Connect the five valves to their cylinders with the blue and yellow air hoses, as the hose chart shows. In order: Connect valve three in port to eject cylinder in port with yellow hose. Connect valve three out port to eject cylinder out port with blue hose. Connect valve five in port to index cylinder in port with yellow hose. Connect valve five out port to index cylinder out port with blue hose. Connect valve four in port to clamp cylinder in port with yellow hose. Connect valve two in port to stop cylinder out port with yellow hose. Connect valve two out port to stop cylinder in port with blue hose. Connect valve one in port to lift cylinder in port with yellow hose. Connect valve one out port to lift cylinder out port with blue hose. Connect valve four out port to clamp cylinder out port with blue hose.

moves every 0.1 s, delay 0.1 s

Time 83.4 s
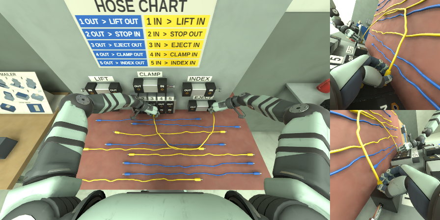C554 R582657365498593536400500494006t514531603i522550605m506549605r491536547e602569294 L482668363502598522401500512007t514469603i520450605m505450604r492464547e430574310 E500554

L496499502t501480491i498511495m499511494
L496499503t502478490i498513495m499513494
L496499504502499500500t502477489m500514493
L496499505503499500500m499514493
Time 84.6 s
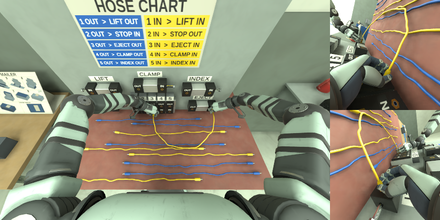C554 R582657365498593536400500494006t514531603i522550605m506549605r491536547e601569294 L481668364502597524401499512006t513468603i520450605m503449604r492464547e430575311 E500554

L497498500t501489496i498507498m501508497
L497498498501499499500t501500500i500501500m500501500
L498498497502497499500t500501500i500499500m499500500
L499498497504496500500m499500500
L499497496507494500500t500500499i500499499m500500499
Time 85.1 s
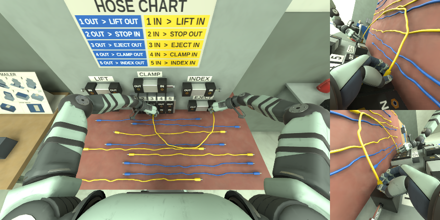C555 R582657365498593536400500494006t514531603i522550605m506549605r491536547e602569294 L481668364502597526400500509010t513470603i521448606m503447605r492464547e428574310 E500554

L500496494508493499500m500499499
L500496495506495499500t500502500i500497500m500498499e489501496
L500498497503497499500e495504498
L499499497
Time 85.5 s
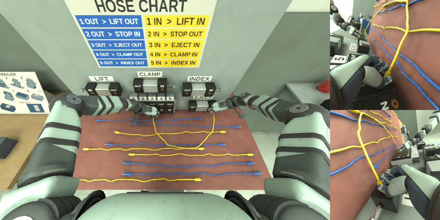C555 R582657364498593536400500494006t514531603i522550605m506549605r491536547e602569294 L482667363501594535400500501013t513471603i521446605m503445604r492464547e423573308 E500554

L500499498501500500500t500502500r500500501
Lt500503501m501500501r500501504
Lt500503501m502501501r500501504
L499499498t500503501r500501504
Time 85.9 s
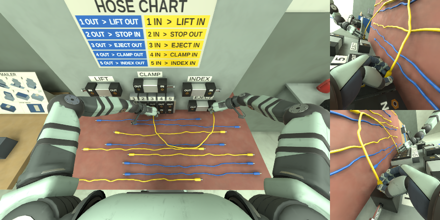C555 R582657364498593536400500494006t514531603i522550605m506549605r491536547e602569294 L482667363500593536400500501016t513473603i520445605m503445604r492464548e423573308 E500554

Lm501500500r500501504
Lt500498500i499503500m500502500r500501505
L501499499t500496500i499505500m500505500
L501499499499501500500
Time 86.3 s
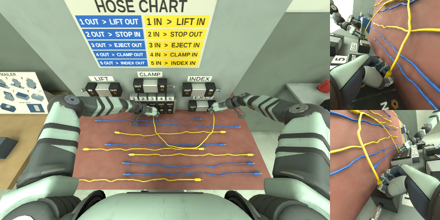C555 R582657364498593536400500494006t514531603i522550605m506549605r491536547e602569294 L482667363500593536400500501017t513475604i520446605m505445605r492466554e423573308 E500554

Lt500496500i500505500m500505500
Lt500501500i500505500m501500500
Lt501488496i499506498m500506497r500500499
L499499498t503474488i498512494m499513493r500500497
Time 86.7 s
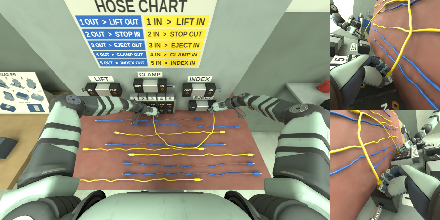C555 R582657365498593536400500494006t514531603i522550605m506549605r491536547e602569294 L482667363501594535400500502011t513473605i520451606m505449606r492466556e424573309 E500554

Lt504469484i497514493m499515492
Lr500500498
L499498498t504470485i497515493m498515492r500500498
L499498499t504470484r500500498
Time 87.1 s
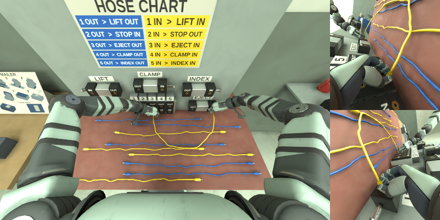C555 R582657364498593536400500494006t514531603i522550605m506549605r491536547e602569294 L482667363501594535400500502007t513470604i519451605m508451605r492466553e424573309 E500554

L498498500t505469484i498516493m497516492r500500498
L497498502501501500500
L497498504501502500500t505466480i496518491m500518490r500500498
L497499503500502500500i493518492
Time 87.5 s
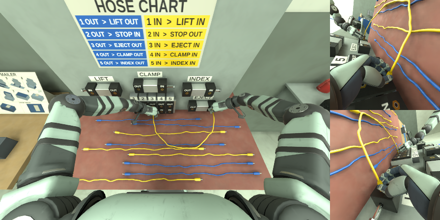C554 R582657365498593536400500494006t514531603i522550605m506549605r491536547e601569294 L482667363501594535400500503006t514470604i523452605m502451605r492466550e424573309 E500554

Lr500499498
Lm500518490r500499498
hold
hold
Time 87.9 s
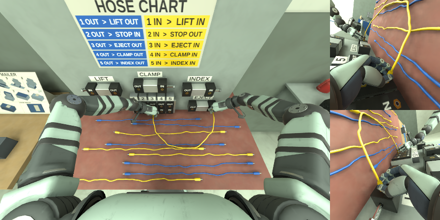C554 R582657365498593536400500494006t514531603i522550605m506549605r491536547e601569294 L482667364502594535400500505005t515469603i525452605m505451605r492465548e425573309 E500554

L497500503501500500500t503466480m500519490r500499499
L496500504501501500500
L496500506500501500500
L495500507500501500500
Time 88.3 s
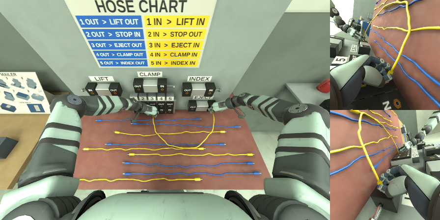C554 R582657365498593536400500494006t513531603i522550605m506549605r491536547e601569295 L482667364503594535400501506005t515469603i526452605m504451605r492464547e425573309 E500554

Rt505534480i494480491m498480489r500501499 L495500508
hold
hold
hold
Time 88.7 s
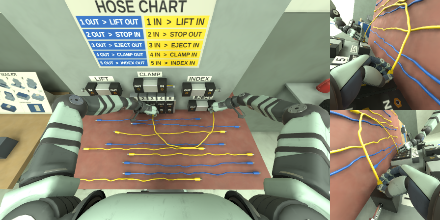C554 R582657365498593536400500494006t513531603i521550606m506549606r491537547e601570295 L481667365503594534400501508005t516469603i526451606m505451605r492464547e425574310 E500554

L496500508
L496500509
L495500510
L495500511502500501500
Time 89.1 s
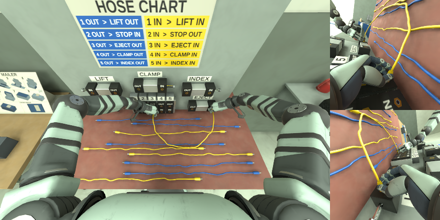C554 R582657366498593536400500493006t513531604i520550606m506549606r491537547e601570296 L481667366504594534400501508005t517469603i526451606m505451605r492464547e426574310 E500554

L495500511
L495500511
hold
hold
L495500511502498500500
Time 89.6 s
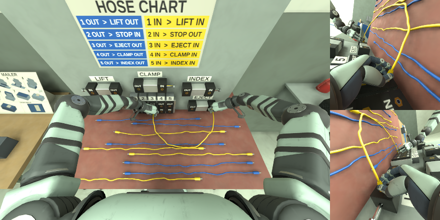C554 R582657366498593536400500493006t513531604i520550606m506549606r491537547e601570296 L481667366504594533400500510005t518468603i527450606m505451605r492464547e426574311 E500554

L495499511
L495499512
hold
hold
L495500509
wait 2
L495500505
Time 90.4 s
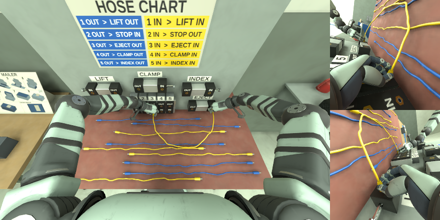C554 R582657366498593536400500493006t513531604i520550606m506549606r491537547e601570296 L481667367504594534400501509005t518468603i527450606m505450605r492464546e427574311 E500554

L496499501
L497499498
R499499497 L498498495
L499498495
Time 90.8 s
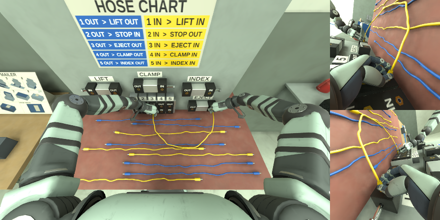C554 R582657365497593535400500493006t513531604i520550606m506549606r491537547e601569295 L481666366503594535400500508005t516468603i526450606m504450606r492464547e426573309 E500554

L500499494
hold
Lt503466480i490520491m500521488
hold
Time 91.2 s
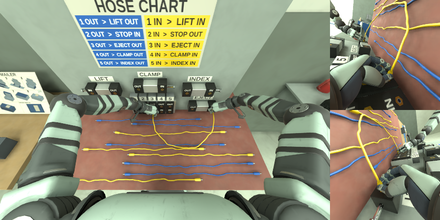C555 R582657364498594535400500493006t513531604i520550606m506549606r491537547e602569294 L481666365503593536400500508005t515468603i525451606m504450606r492464547e425572309 E500554

hold
R499498498t503527487i497484494m498485492 L499499498t504467481
R499498499t501510497i499494498m499495498 L499499499t502475488i494515493m500515492r500500502
Rt499500500i500501500m499500500 L499498499t500494497i496504497m501503497r500501504
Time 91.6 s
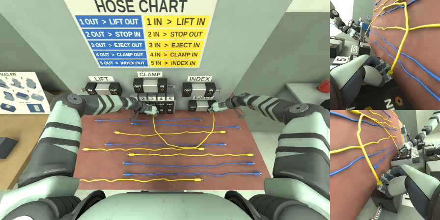C555 R582657364498593535400500493006t514530604i521550606m507549606r491537547e602569294 L482666365503594535400500508005t514468603i523450606m504450606r492464547e425572309 E500554

R499496497t500500499i499501500m499501500 L499496498t499508501i499496499m502495499r500503506
R499492495i499501500m500501500 L499492496t499510501i500495499m502493499r500502506
R499487492t500500499i500501500 L498487492t499510501i500495500m501493500r500500505
R500481485t500497501i500503500m500504500r500499502e512485489 L498482485t500505500i499497500m501497500r500500503
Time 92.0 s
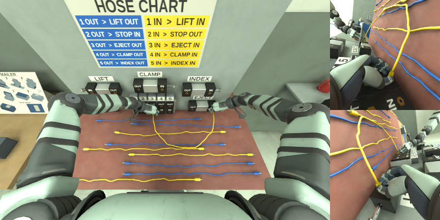C554 R582654363497594535400500493009t513530603i520552606m506550606r491537547e603566293 L481663363503594535400500508020t512476604i520444605m505444605r492466554e424569309 E500554

R499479481t500493501i500506499m500506499r500498505e513480485 L496479480500499500500t500501500
R497486486500503500500i500504499r500498505 L485486485499494499500i500501500
R496495494499506500500r500498505 L472495494498489498500
R494500499498507501500t499498500m499501500r500499504 L462500499498486498500e473502486
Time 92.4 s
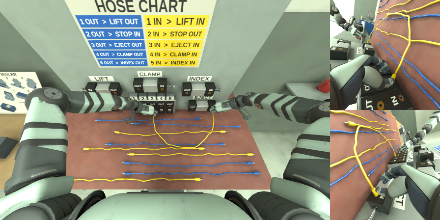C554 R581648358499594535400500498020t513523604i520556605m506556605r491534552e607559289 L475657359501594534400501499022t512478604i520444605m506443605r492467556e415563306 E500554

R493501500499508501500 L457500500498484497500e470504483
R493501498499509501500 L456499498497483497500e472502482
R494500497499511502500r500500501 L458499496497482498500
R494500497499512502500 L461498497498482498500
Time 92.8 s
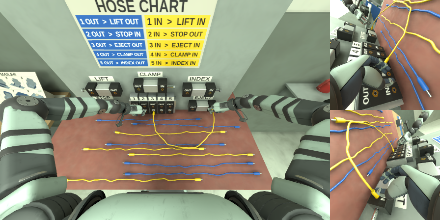C554 R579649358501594533401498510021t513523604i520556605m505556605r491534555e609559287 L458657358497595531403504476021t512478604i520444605m506443605r492467556e405564299 E500554

R494500498498513502500 L464499498498483497500
R493501499498515502500 L467499499498483497500
R494501499498516502500 L468500499498482498500
R494500498498516502500 L471499499498482498500
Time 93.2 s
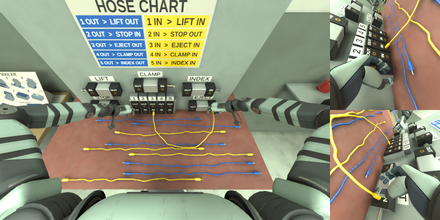C554 R576650357506596529406495534021t513522604i520556605m505556605r491534555e611559284 L441657358492596525415507448021t512478604i520444605m506443605r492467556e395564290 E500554

R494500498498517502500 L473498499498483498500
R494501498498518502500 L475499498498484498500
R494501498498517503500 L476499498498484498500e491503489
R493502498498517503500 L475499499498484497500e492504490
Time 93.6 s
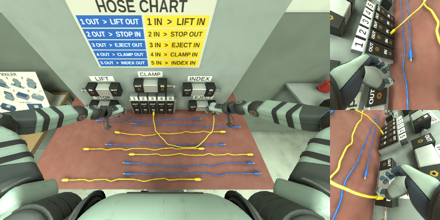C554 R574650357509597525417494555021t512522604i520556605m505556605r491534555e612559284 L431657357490597520429507430021t512478604i520444605m506443605r492467556e391564286 E500554

R493502498498517502500 L474499499498484497500e493504491
R492501498498517502500 L474499499498485498500
R491501498498518502500 L474499498498486499500
R491502498497518502500 L474499499498486499500
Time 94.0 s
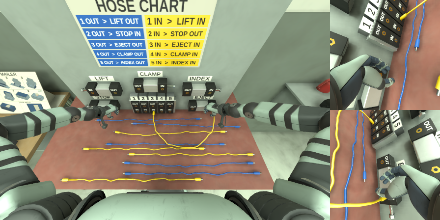C554 R570651356511598518438493578021t512522604i520556605m505556605r491534555e611560284 L418657357489598514450506413021t512478604i520444605m506443605r492467556e387565280 E500554

R491502498498517503500e494504508 L474499499498486498500
R490502498498517503500e493505509 L473499499498487498500
R490502498498517502500 L472499498498487498500
R490503497498517502500 L471498498499486498500
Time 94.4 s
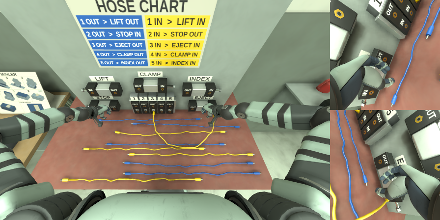C554 R566653356511599512458494591021t512522604i520556605m505556605r491534555e609561287 L407657357490599509467505406021t512478604i520444605m506443605r492467556e385565278 E500554

R490503498498517502500 L471499498499486498500
R489505498498517502500 L471501499498486498500
R490508499498517502500 L472504499498487499500
R491513500497516502500 L475510500498489499500
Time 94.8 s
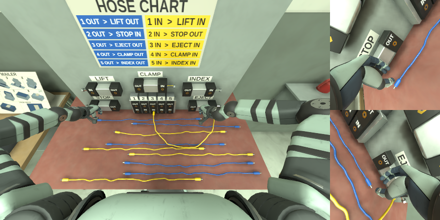C554 R562655355510599506483496599021t512522604i520556605m505556605r491534555e604561293 L394657357491600504488503401021t512478604i520444605m506443605r492467556e384566276 E500554

R493518501498513502500 L480516500499491499500
R497520503499507501500 L489519501500494499500
R500519503 L497518500500498500500
R501511501 L501509500
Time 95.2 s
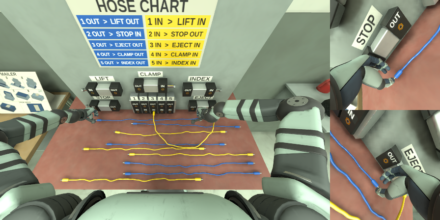C554 R559664356508600501499499600021t512522604i520556605m505556605r491534555e596567299 L387666357493600501500501400021t512478604i520444605m506443605r492467556e386570279 E500554

L502502499
hold
hold
hold
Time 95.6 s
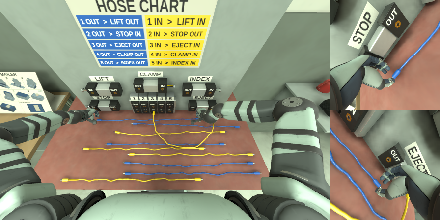C554 R559665357509600501499499600021t512522604i520556605m505556605r491534555e596568300 L387667357492600502500502400021t512478604i520444605m506443605r492467556e386570280 E500554

hold
R502500500
R502500500 L502498500
hold
R501500499
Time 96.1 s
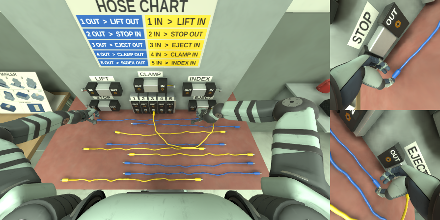C554 R560665357508600501499499600021t512522604i520556605m505556605r491534555e596568299 L387667358492600502500501400021t512478604i520444605m506443605r492467556e386570280 E500554

hold
hold
R501502501506500501500 L503506502
R502505503512500501500t501506499i499498500m500497499 L504514505499499500500
R503507503513500500500t500501500i500499500m500499500 L504518504e510515513
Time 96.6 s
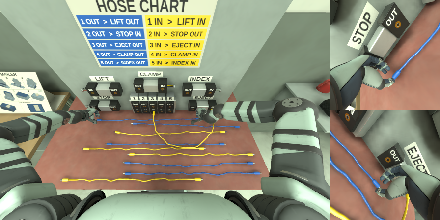C554 R560666358508600505499495600021t512522604i520556605m505556605r491534555e596569299 L388668358492600502500502400021t512478604i520444605m506443605r492467556e387571281 E500554

R502508504514500500500t500504500i499498500m500498500 L504518503e508516508
R502511503513500501500t501511497i499494498m500495498r500500498 L502516500
R502512503512500501500t500501500i500499500m500499500r501500500 L501512499
R501514501507500500500t500496501m500502501e494517502 Li500499500
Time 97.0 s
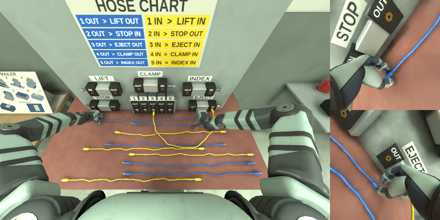C554 R560670361508596527499473596009t513531603i519552604m505552604r491534554e596576299 L389675360492600501501501400021t512478604i520445605m506443605r492467556e391577285 E500554

R500514501t499493502i501503501r500500501 L500508497
R499508500496500500500 Li500499500
R499505497490500500500 Lt502497500i500501500m500501500
R499504496488500500500t500495501 Lt502493498i500503499m499503499r500499498
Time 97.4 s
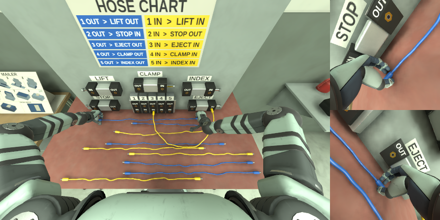C554 R560674362508595529499471596014t512528604i520554605m505554605r492534555e595579300 L389676361493600501501501400021t511478604i520445605m506443605r492467556e391578287 E500554

R500504496487500500500t501493501 Lt502488497i499505499m499505498r500500497
R500506496486500499500t501491502 Lt503487497
R500508496485500499500t501489502 Lt502491498r500500498
R500508495490500500500t501488503i499499500 Lt501498500i500500501m500501500r500500498
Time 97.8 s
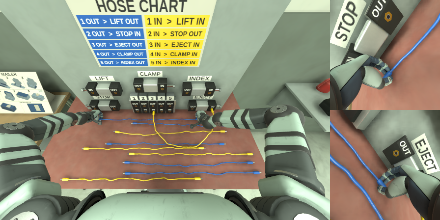C554 R560674361508599511499489599012t512530602i520555605m505555605r491534555e594576301 L389676362493600501501501400010t512471602i519449604m505447603r492466553e391578287 E500554

R501507494495499500500t501487503 Lt500504501i501497501m501498501r500500498
R501508494497499499500t501488503 Lt500505501r500499498
Rt501488502 Lt500505502r500499500
Lm500498501r500500501
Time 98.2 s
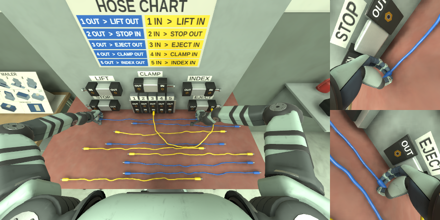C554 R560674361507600504499496600016t512527604i519555605m505555605r491534555e593575302 L389676362493600502501502400012t512471602i519448604m505446604r492466551e391578287 E500554

Rt502488502 Lt500505502r500500502
Rt501496502i501498500m500497500 L499506496500500501500t500503501i500499501m499500500r500500502
R501508494499500500500t501501501i501495500m500495500 L499506496503500501500t501498500i500501500m500503499r500500501
R501508494500500500500t500502501m500495500 L499506496505500500500t501493498i499504499m500506498r500500498
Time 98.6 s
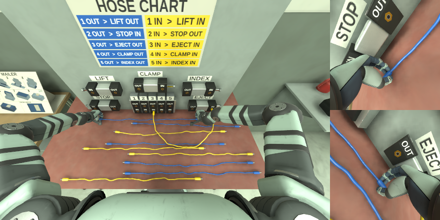C554 R560674361507600504499496600013t512528604i520554605m505553606r491534555e593575302 L389676362492600504501504400012t512471603i520447604m505445605r492466553e390578286 E500554

Ri500495500m500494500 Lt501492497i499505498m500506498
Rt501501499i499498499m500497498 L499506498t501492497i499507498m500506498
R502509496t502507498i499495498m500495497r500500498 Lt501493498r500500498
R502508496t503513495i498493497m500493496 L499504498
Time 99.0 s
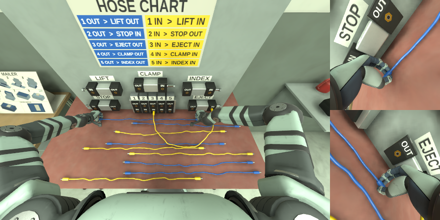C554 R560674361507600505499495600011t511528604i520552606m505551606r491534555e593576302 L389676361493600507501507400009t513469602i519448604m505447604r492466550e390578285 E500554

R502504496i499492498r500500497 L499501498r500499498
R501499496499500498500t503513496m500492497 L500496498500500502500r500499498
R500492495499500495500i499493498r500500498 L501490495500500505500
R499487493500500494500r500500498 L502486493500500506500t500494498i499505499m499503499r500499499
